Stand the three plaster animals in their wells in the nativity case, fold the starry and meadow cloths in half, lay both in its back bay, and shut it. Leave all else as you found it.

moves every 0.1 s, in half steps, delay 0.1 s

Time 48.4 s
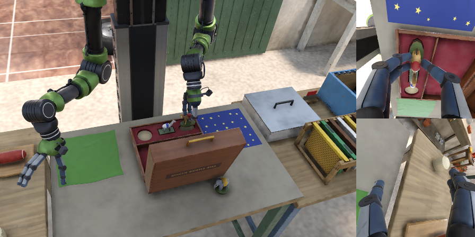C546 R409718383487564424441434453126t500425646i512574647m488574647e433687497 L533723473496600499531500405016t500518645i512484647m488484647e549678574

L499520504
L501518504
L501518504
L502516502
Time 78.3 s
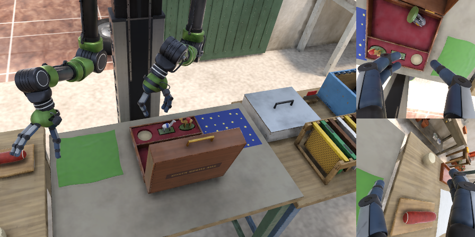C546 R404698397487564425441434453126t500425646i512574647m488574647e427681507 L497692448505599484412497453059t500539646i512463647m488463647e531680538

R535490499489480506500t500503500i500497500m500497500 L527500506
R545486497486474510500t500506502i500496501m500496501 L536500505500496500500i500501500m500501500
R553484498482468511500t500501499i500499499m500499499 L547500507500496502500
R559480499480462513500t500503501i500498501m500498501 L553500510502494502500t500499500
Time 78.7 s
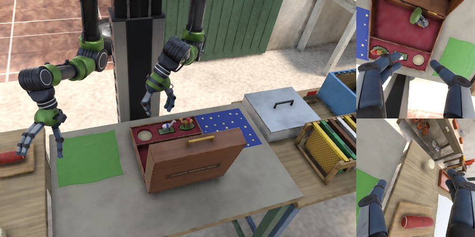C546 R409697396493560420448429452124t500429647i512570647m488570647e428681510 L500692449506599484412497452058t500538646i512463647m488463647e532680539

R561480501478460513500t500510502i500492502m500492502 L557500511
R562482503478460513500t500502499i500496500m500496500 L559502511502494500500
R564486506478460513500t500500498i500498499m500498499 L559504511500494500500t500496499i500504499m500503499
R564486508478460513500t500498497i500500498m500500498 L561506511500494500500t500499500i500501500m500501500
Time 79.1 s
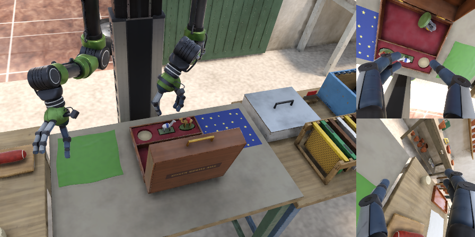C546 R420694396508550414466420451111t500436648i512564649m488564649e430681514 L510693451505599485414496449057t500538646i512463647m488463647e534681542

R565488512478460515500t500502499i500499499m500499499 L561506511500494500500t500496500i500503500m500503500
R566488516478460515500t500504499i500497499m500497499 L565506512502494500500t500499500i500500501m500500501
R564488518477460517500t500505500i500496500m500496500 L569504514502494500500t500500501i500501500m500501500
R560490519477460517500t500505500i500496500m500496500 L572502517502494500500t500501500
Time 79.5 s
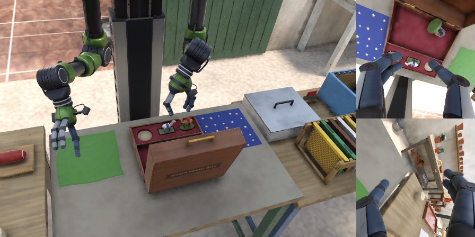C546 R431692397525539412484412456110t500436645i512563647m488563647e431681519 L520694452505599486416496446052t500535645i512466647m488465647e535681545

R560490517477462517500t500505500i500495500m500495500 L574504517500492500500
R562492517478462515500t500506500i500495500 L575506515500492500500t500499500
R562492517478462515500i500495500m500495500 L575510515502494500500t500499500i500501500m500501500
R560494519480460515500t500504500i500498500m500498500 L574512517502494500500
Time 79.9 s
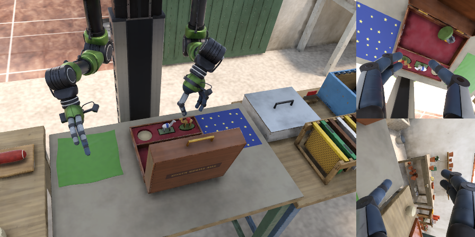C546 R443690400542531415503406467098t500442645i512558647m488558647e431681523 L533695455505599486418496442052t500535646i512466647m488466646e536681548

R556496519477462517500t500512501i500491501m500491501 L572512517502494500500
R554494518477462519500t500505500i500495500m500495500 L571510515500494500500t500499500
R552492518475464518500 L569510512500494500500t500495499i500503500m500503500
R552490520475464518500t500501500i500497500m500497500 L567510512502492500500t500499500i500501500m500501500
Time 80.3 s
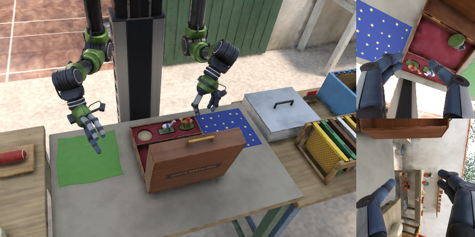C546 R453689403558525423518403482083t500451646i512551647m488551647e431681526 L546697457504599488420496440051t500534646i512467647m488466647e536681549

R549490522475464518500t500502500i500499500m500499500 L567512512502492500500t500496499i500503499m500503499
R547492523475464518500t500510500i500494500m500494500 L567512514502494500500t500499500i500501500m500501500
R545492525475464518500t500503500i500496500m500496500 L566514516500494500500t500501500
R543492525475464518500t500503500i500496500m500496500 L564516516500494500500t500501500
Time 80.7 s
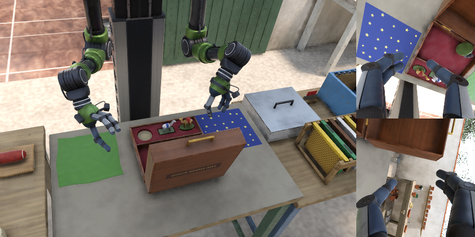C546 R462687406571522434531405502078t500454646i512548647m488549647e431681527 L558699459504599489423496436045t500531645i512469646m488469646e537681548

R543494523475464518500t500501500i500500499m500500499 L561516513502494500500
R542496518475466520500t500507500i500496500m500496500 L559516511502494500500
R542500518475466520500t500502500i500497500m500497500 L557516511i500501500m500501500
R540504518474466522500t500503500 L553516510500494500500
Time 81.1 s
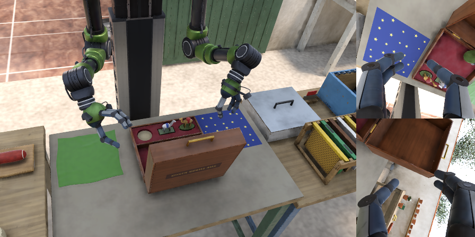C546 R470686410582522447539411524070t500458646i512545646m488545646e430680528 L569702461504599489425496434046t500532645i512469647m488469646e538681546

R538508518474466522500t500510498i500491499m500491499 L553518512t500496500i500503500m500503500
R538514518474466522500t500502500i500495500m500495500 L551518514502494500500t500500501i500501500m500500501
R535518520475466520500i500495500m500495500 L549518511t500497500i500503500m500503500
R531520521475468520500t500502500i500498500m500498500 L545516509502496500500t500501500i500501500m500501500
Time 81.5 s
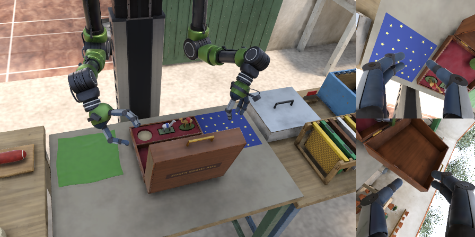C546 R477688413588526461543422545056t500465645i512538646m488538646e430681527 L578705463503599490427495431042t500530645i512471647m488470647e540681545

R528520518475468520500t500501500i500497500m500497500 L543512509500496500500i500499500m500501500
R528522516474468522500t500505500i500497500m500497500 L541510508500494500500t500501500i500499500
R526526516474468522500t500500501m500497500 L541510508
R524532516476468525500t500505500i500497500m500497500 L539512508500496500500t500499500
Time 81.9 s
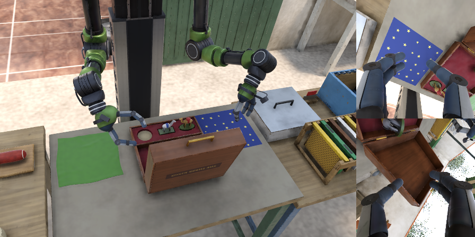C546 R482691416591532473542434563054t500465645i512536646m488536646e429681526 L585708464503599490429495430042t500531645i512471647m488471647e542681543

R524538516476468525500t500499500 L538510506
R525544512476468525500t500505499i500497500m500497500 L536510505500498500500
R523548511476466525500t500499500 L532510505502496500500
R521552509476468525500t500504500i500498500 L529510506t500499500i500501500m500501500
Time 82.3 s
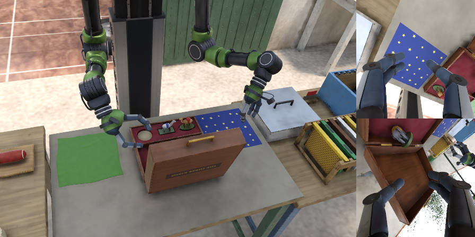C546 R488699419589543486535453581048t500468645i512533647m488533647e429681525 L593710465503599490431495428042t500530645i512471647m488471647e545680541

R521552507476468525500t500499500m500498500 L525506506
R519552505476468525500m500499500 L521506505500498500500
R520550503474468526500 L519504505
R518548503474470526500 L518504505500498500500
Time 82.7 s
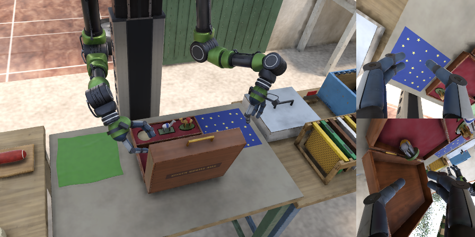C546 R492708421583555497524470592045t500469645i512531647m488531647e429681522 L598712466503600491432496427040t500529645i512471647m488472647e547680540

R516548500474470526500 L516504504
R514548500476470525500 L516504504500498500500
R510548498476472523500 L514502504
R509542497479474521500 L510502503
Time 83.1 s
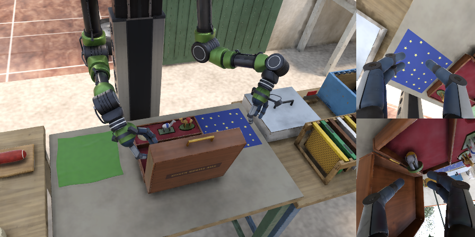C546 R494717421574568502509487599046t500468645i512531647m488531647e429681520 L601713466503600491432495426040t500529645i512472647m488472647e548680539

R507534497483480518500 L506500503
R504524499488484514500
R500514500
R500506500495496503500 L500498502500498500500
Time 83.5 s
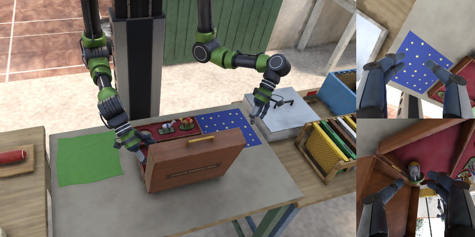C546 R496724420566575504497498600046t500468645i512531647m488531647e430681517 L602713467502600491433495426040t500529645i512472647m488472647e549679539

hold
hold
hold
hold
R498498502
